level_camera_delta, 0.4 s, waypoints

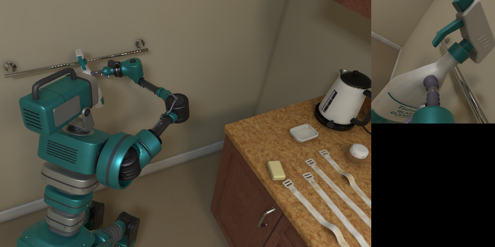R -376 716 1007, -99 10 -14, -16 -80 57, 0. Camera 1778, 3 71 71, 100 -4 0

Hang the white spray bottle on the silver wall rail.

R487521526500499501500
